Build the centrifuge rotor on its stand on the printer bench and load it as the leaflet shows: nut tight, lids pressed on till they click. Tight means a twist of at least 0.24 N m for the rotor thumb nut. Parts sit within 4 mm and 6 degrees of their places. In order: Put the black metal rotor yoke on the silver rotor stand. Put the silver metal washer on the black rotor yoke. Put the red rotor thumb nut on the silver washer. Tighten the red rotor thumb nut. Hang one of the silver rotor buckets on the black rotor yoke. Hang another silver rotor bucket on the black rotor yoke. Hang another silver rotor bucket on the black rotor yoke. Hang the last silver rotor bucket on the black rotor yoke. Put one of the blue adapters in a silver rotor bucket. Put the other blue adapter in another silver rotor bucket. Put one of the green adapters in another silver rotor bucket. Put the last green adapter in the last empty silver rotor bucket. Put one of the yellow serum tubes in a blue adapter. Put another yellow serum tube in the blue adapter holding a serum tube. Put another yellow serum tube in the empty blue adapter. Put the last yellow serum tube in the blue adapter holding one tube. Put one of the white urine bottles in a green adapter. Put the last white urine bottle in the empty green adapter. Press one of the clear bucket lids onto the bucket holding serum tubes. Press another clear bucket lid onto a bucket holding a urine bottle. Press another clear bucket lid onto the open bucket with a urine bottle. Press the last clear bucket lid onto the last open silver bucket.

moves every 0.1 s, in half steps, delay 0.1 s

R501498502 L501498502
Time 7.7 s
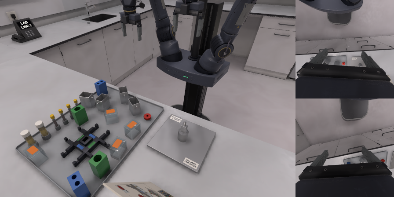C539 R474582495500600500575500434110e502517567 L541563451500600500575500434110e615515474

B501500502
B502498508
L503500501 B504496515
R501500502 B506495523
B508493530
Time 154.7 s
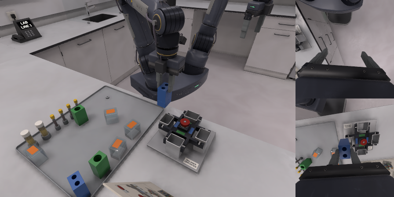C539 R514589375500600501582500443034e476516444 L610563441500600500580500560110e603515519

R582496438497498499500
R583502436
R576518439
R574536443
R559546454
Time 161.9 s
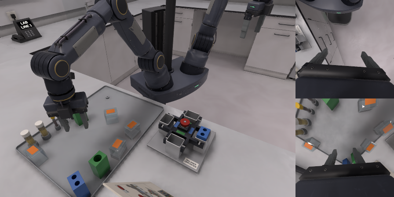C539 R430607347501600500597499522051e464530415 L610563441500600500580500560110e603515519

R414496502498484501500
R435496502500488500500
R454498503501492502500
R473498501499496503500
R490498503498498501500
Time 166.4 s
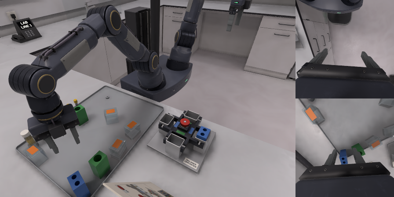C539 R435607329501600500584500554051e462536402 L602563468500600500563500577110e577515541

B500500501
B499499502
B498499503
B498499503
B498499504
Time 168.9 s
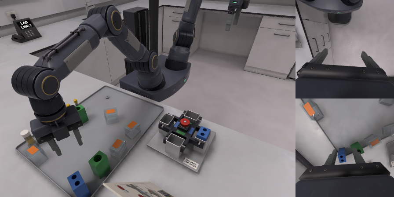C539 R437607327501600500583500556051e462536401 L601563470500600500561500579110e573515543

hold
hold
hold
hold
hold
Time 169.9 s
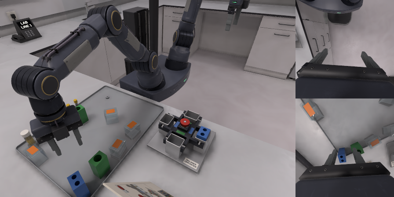C539 R437607327501600500583500556051e462536401 L600563470500600500562500579110e574515543

B504502492
B503502493
B499499502 E497501
E486501
E476501
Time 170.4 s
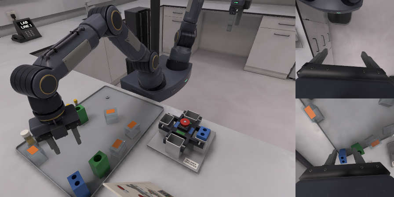C539 R436607328501600500583500556051e462536401 L601563469500600500562500578110e575515542

E475501
hold
hold
hold
hold
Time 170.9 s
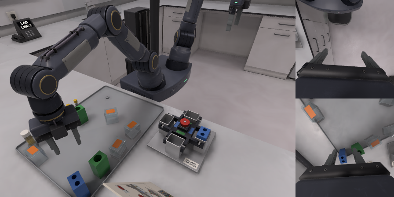C539 R436607328501600500583500555051e462536401 L601563469500600500562500578110e575515542

hold
hold
hold
hold
hold
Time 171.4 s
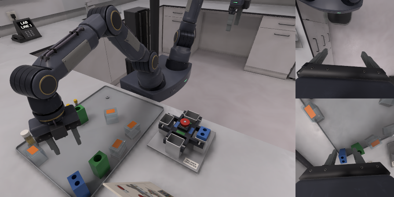C539 R436607328501600500583500555051e462536401 L601563469500600500562500578110e575515542

hold
hold
hold
hold
hold
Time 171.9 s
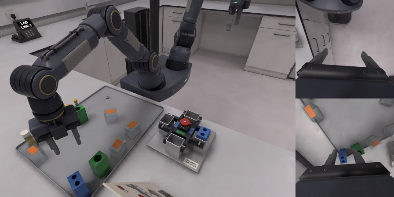C539 R436607328501600500583500555051e462536401 L601563469500600500562500578110e575515542

hold
hold
hold
R502504489500498500500
R503512469500496500500
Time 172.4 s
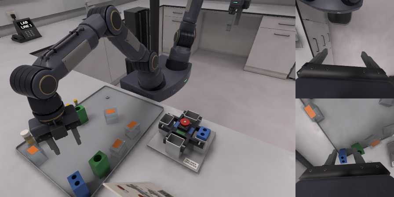C539 R436607328500600500583500555051e462536401 L601563469500600500562500578110e575515542

R508524446500492500500
R511532432500490500500
R512532427500490500500
R509526437498492501500
R507518455498494501500
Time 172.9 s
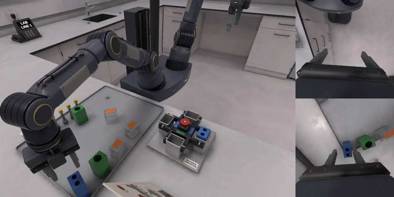C539 R438615309501600500578499562051e462556384 L601563469500600500563500578110e575515542

R505512473500496500500
R502506489
hold
hold
hold
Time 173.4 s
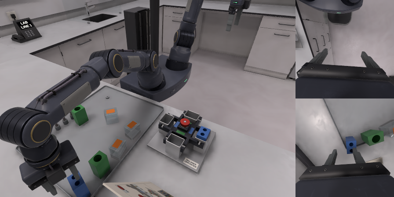C539 R439617305501600501577499564051e463564380 L601563469500600500562500578110e575515542

hold
hold
R500498504
hold
R500496504
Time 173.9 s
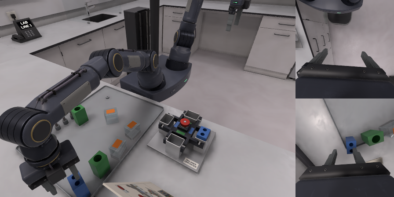C539 R439617305501600501577499564051e463563380 L601563469500600500562500578110e575515542

hold
hold
hold
hold
hold
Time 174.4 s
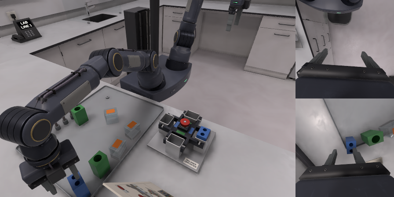C539 R439617305501600501577499564051e462563380 L601563469500600500562500578110e575515542

hold
hold
R509502512498498501500
R517506522
R518502525
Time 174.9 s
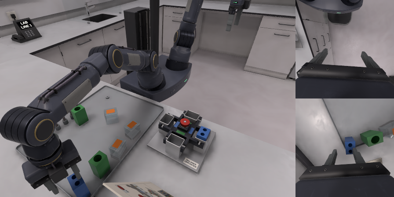C539 R441618307500600500576500564051e463557383 L601563469500600500562500578110e575515542

R517504522
R511512513
R504520505
R501520502
R499516503
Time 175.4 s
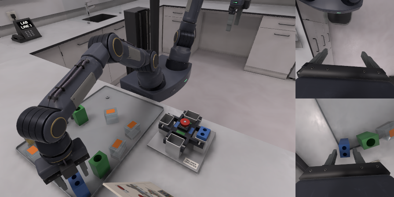C539 R443622310500600500577500564051e463553385 L601563469500600500562500578110e575515542

R500508504
hold
hold
R501498502500500500493
hold
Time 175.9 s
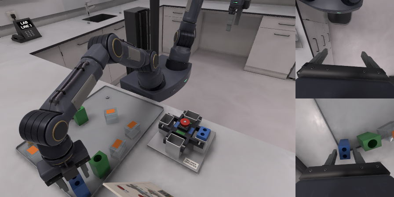C539 R443624310500600500577500564051e463553385 L601563469500600500562500578110e575515542

hold
hold
hold
R500498504500498500493
hold
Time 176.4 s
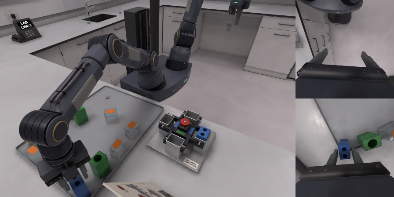C539 R443624310500600500576500564038e463554385 L601563469500600500562500578110e575515542

R499496503500500500493
hold
R501498502500500500493
R501494504
R500478504498500501493
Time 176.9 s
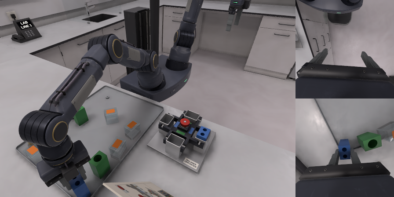C539 R443624310500600501576499565034e463554385 L601563469500600500562500578110e575515542

R499456503
R499434503500502500500
R499420503500504500500
R500430504500510500500
R502452506500514500500
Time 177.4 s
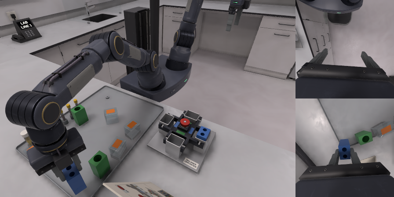C539 R443609310500600500578500563034e464552386 L601563469500600500562500578110e575515542

R504474505
hold
hold
hold
hold
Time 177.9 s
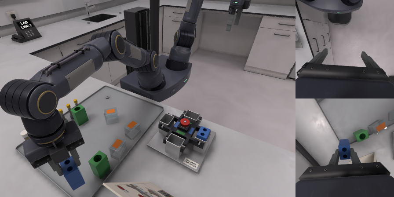C539 R444605310500600500581500559034e465551386 L601563469500600500562500578110e575515542

R505480509500510500500
R514462516500520500500
R530454529500528500500
R546460545500534500500
R564476557500536500500
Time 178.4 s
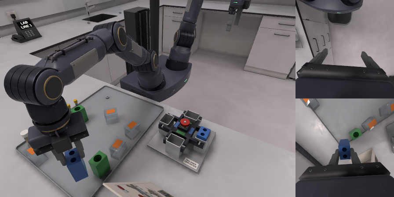C539 R450597316500600500591500542034e468542392 L601563469500600500562500578110e575515542

R576492568499538498500
R583502574499538498500
R584504578500538500500
R581504575502536499500
R578504573502536499500
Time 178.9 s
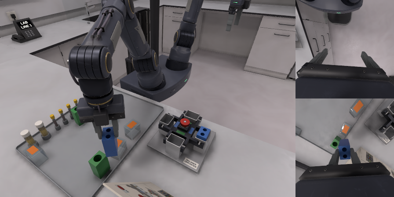C539 R470598333500600499599501511034e473526408 L601563469500600500562500578110e575515542

R580504573500538500500
R583504574500538500500
R583504576501538497500
R582504576501538497500
R581504575500536500500
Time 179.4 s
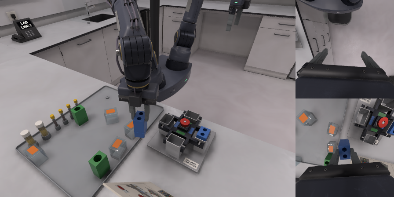C539 R492600352500600500597500476034e475519424 L601563469500600500562500578110e575515542

R580504573500536500500
R573504565500534500500
R564504557501530497500
R546504543501520497500
R527500528500514500500
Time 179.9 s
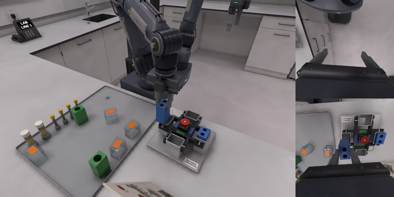C539 R512602369500600500585500448034e474517432 L601563469500600500562500578110e575515542

R511498513
hold
hold
hold
hold
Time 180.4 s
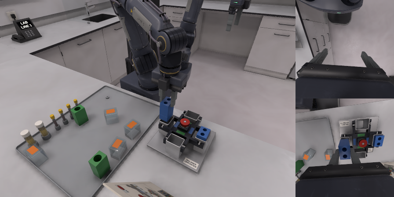C539 R514602371500600500583500444034e473516432 L601563469500600500562500578110e575515542

hold
hold
R498500501
hold
R499498503
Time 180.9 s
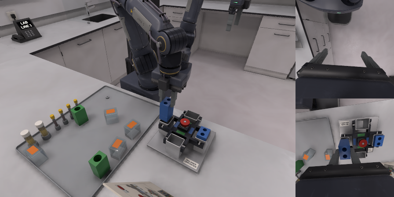C539 R514602371500600500583500444034e473516432 L601563469500600500562500578110e575515542

hold
hold
hold
hold
hold
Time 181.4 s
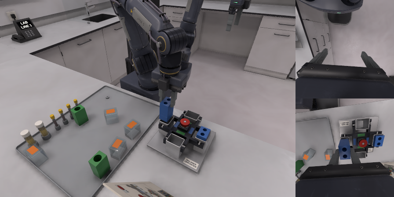C539 R514602371500600500583500444034e473516432 L601563469500600500562500578110e575515542

R503502503
R506506504499498498500
R503510503
R501514502
R499522503
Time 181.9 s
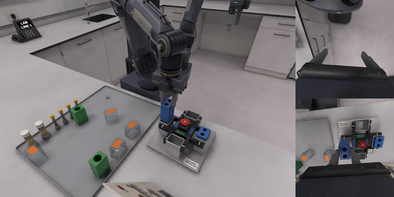C539 R515604371500600500584499445034e474517431 L601563469500600500562500578110e575515542

R499530503
R501538502
R499544503
R499546503
R499542503
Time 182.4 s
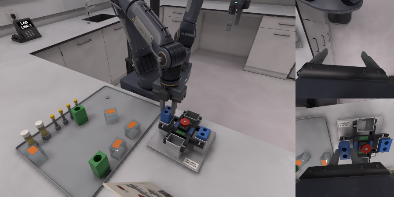C539 R515614371500600500584500445034e475517428 L601563469500600500562500578110e575515542

R499530503
R497518503
R499506503
R499500503
hold
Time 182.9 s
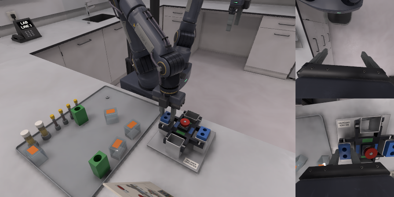C539 R515621371500600500583500445034e476518424 L601563469500600500562500578110e575515542

hold
hold
hold
hold
hold
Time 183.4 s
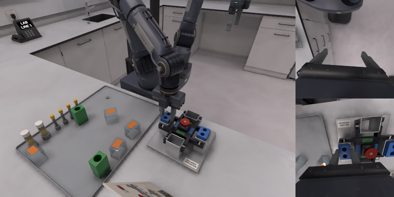C539 R515621371500600500584500445034e476518424 L601563469500600500562500578110e575515542

hold
hold
R499498503500500500514
R499498503500500500511
hold
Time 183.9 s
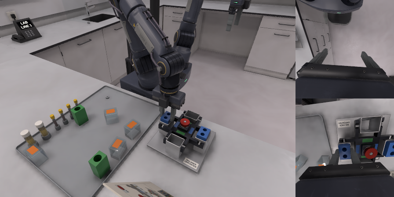C539 R515621371500600500583500445034e476518424 L601563469500600500562500578110e575515542

hold
hold
hold
R498492501500500500506
R497476499
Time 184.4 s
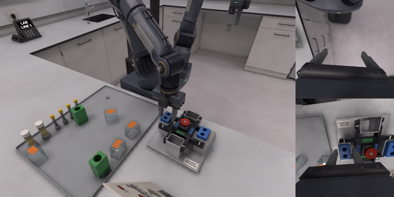C539 R515620371500600500584500445045e476518424 L601563469500600500562500578110e575515542

R486464492
R466464478
R445468461
R427470448
R422472446
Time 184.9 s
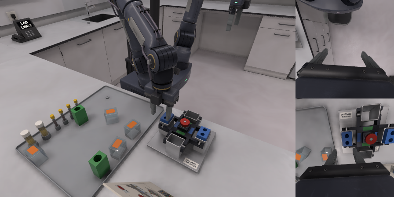C539 R506612364500600500584499445051e475518427 L601563469500600500562500578110e575515542

R417474443
R416478441
R414488440
R414498440e493518458
R417508441
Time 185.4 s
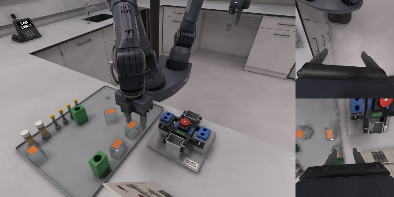C539 R483607348500600500584500445051e475519422 L601563469500600500562500578110e575515542

R419516442
R422524444
R425532447
R434534454
R446528464
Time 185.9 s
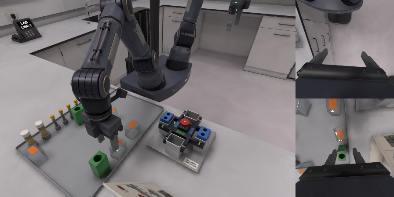C539 R462614332501600500584500445051e472528407 L601563469500600500562500578110e575515542

R464518477
R479510489
R492504496
R498500501
hold
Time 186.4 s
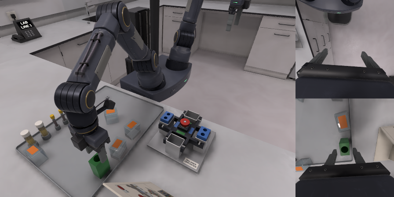C539 R455618327500600500584500445051e470533400 L601563469500600500562500578110e575515542

hold
hold
hold
hold
R501496504
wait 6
R499512503
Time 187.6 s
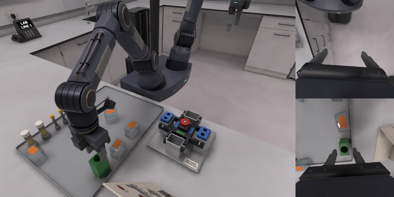C539 R455618327500600500584500445051e470533400 L601563469500600500562500578110e575515542

R496526501
R497530503
R498522505
R499510503
R499502503
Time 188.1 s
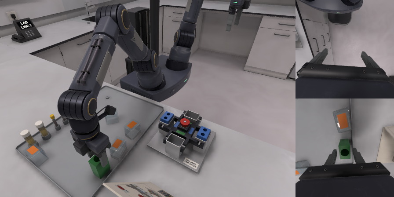C539 R455624328500600500583500445051e469535399 L601563469500600500562500578110e575515542

hold
R500498504500500500493
hold
hold
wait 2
R501498502500500500493
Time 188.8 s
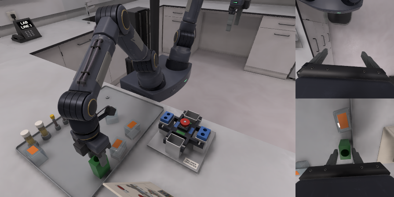C539 R455624328500600500583500445044e469535399 L601563469500600500562500578110e575515542

hold
R501498502500500500493
hold
R499496503498500501493
R499494503
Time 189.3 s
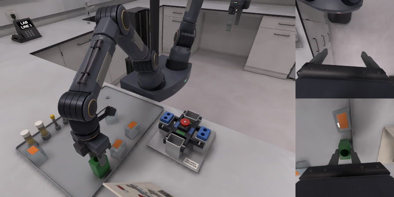C539 R455624327500600500583500445034e469535398 L601563469500600500562500578110e575515542

R499478503
R500456504500498500500
R500434504500494500500
R501420504500488500500
R504432505500484500500
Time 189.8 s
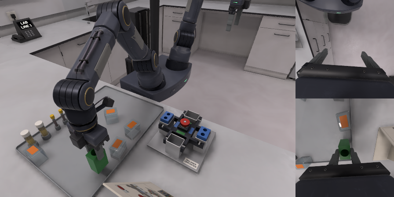C539 R455614328500600500585500448034e470533401 L601563469500600500562500578110e575515542

R505450507500484500500
R504474505500490500500
hold
hold
hold
R507482508500492500500
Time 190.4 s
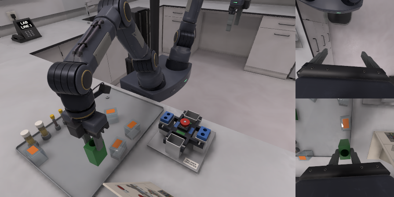C539 R456605328500600500590500456034e471530404 L601563469500600500562500578110e575515542

R516464513500482500500
R531452521500474500500
R544452526500468500500
R557462534500466500500
R569474543499464498500
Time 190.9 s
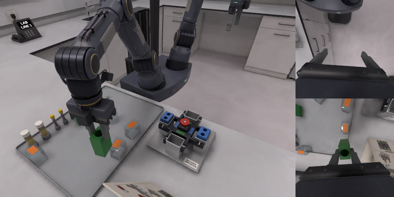C539 R464596332500600500597500476034e473525411 L601563469500600500562500578110e575515542

R578480550501464497500
R583484552502464499500
R585488552500464500500
R585488552500464500500
R585486552500466500500
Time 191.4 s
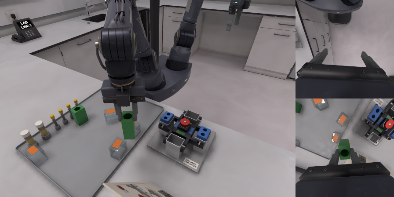C539 R486592345500600500599500510034e475519423 L601563469500600500562500578110e575515542

R587486551500464500500
R584488550502464499500
R583490551502466499500
R583490552499466498500
R585490552499464498500
